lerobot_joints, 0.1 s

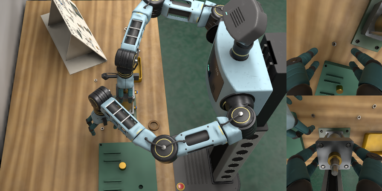R joints 96 21 -93 94 -85 89 -17, 458 -27 151, 0 0 -100, 0 -100 0, 69, tips 19 -42 131, 19 44 131, -19 43 131, -19 -42 131. L joints 71 17 -73 69 -111 94 -115, 552 82 63, 0 0 -100, -96 -29 0, 76, tips 18 46 131, 19 -46 131, -19 -46 131, -19 46 131. Torso joints 744. Base. Camera 497 816 1447, -7 -54 -84, -100 6 5
{"right_j1.pos": 95.6, "right_j2.pos": 21.1, "right_j3.pos": -92.8, "right_j4.pos": 93.7, "right_j5.pos": -85.0, "right_j6.pos": 88.8, "right_j7.pos": -17.4, "right_grip.pos": 62, "right_thumb_x.pos": 18.8, "right_thumb_y.pos": -41.7, "right_thumb_z.pos": 131.1, "right_index_x.pos": 18.6, "right_index_y.pos": 43.5, "right_index_z.pos": 131.4, "right_middle_x.pos": -18.6, "right_middle_y.pos": 43.4, "right_middle_z.pos": 131.4, "right_ring_x.pos": -18.6, "right_ring_y.pos": -41.9, "right_ring_z.pos": 131.3, "left_j1.pos": 71.4, "left_j2.pos": 17.4, "left_j3.pos": -72.7, "left_j4.pos": 69.4, "left_j5.pos": -110.8, "left_j6.pos": 94.1, "left_j7.pos": -114.7, "left_grip.pos": 68, "left_thumb_x.pos": 18.5, "left_thumb_y.pos": 46.1, "left_thumb_z.pos": 131.1, "left_index_x.pos": 18.6, "left_index_y.pos": -45.9, "left_index_z.pos": 131.3, "left_middle_x.pos": -18.6, "left_middle_y.pos": -46.4, "left_middle_z.pos": 131.4, "left_ring_x.pos": -18.6, "left_ring_y.pos": 46.2, "left_ring_z.pos": 131.0, "t1.pos": 744.4, "forward.pos": 0.0, "left.pos": 0.0, "turn_left.pos": 0.0}

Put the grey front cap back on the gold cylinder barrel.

{"right_j1.pos": 94.9, "right_j2.pos": 21.1, "right_j3.pos": -93.3, "right_j4.pos": 93.7, "right_j5.pos": -85.7, "right_j6.pos": 88.0, "right_j7.pos": -17.4, "right_grip.pos": 49, "right_thumb_x.pos": 18.7, "right_thumb_y.pos": -12.2, "right_thumb_z.pos": 125.4, "right_index_x.pos": 18.6, "right_index_y.pos": -3.5, "right_index_z.pos": 118.3, "right_middle_x.pos": -18.6, "right_middle_y.pos": -3.5, "right_middle_z.pos": 118.3, "right_ring_x.pos": -18.6, "right_ring_y.pos": 2.7, "right_ring_z.pos": 118.4, "left_j1.pos": 71.4, "left_j2.pos": 17.4, "left_j3.pos": -72.7, "left_j4.pos": 69.5, "left_j5.pos": -110.8, "left_j6.pos": 94.1, "left_j7.pos": -114.6, "left_grip.pos": 68, "left_thumb_x.pos": 18.5, "left_thumb_y.pos": 46.8, "left_thumb_z.pos": 131.0, "left_index_x.pos": 18.6, "left_index_y.pos": -46.6, "left_index_z.pos": 131.1, "left_middle_x.pos": -18.6, "left_middle_y.pos": -46.5, "left_middle_z.pos": 131.4, "left_ring_x.pos": -18.6, "left_ring_y.pos": 46.3, "left_ring_z.pos": 131.0, "t1.pos": 744.5, "forward.pos": 0.0, "left.pos": 0.0, "turn_left.pos": 0.0}
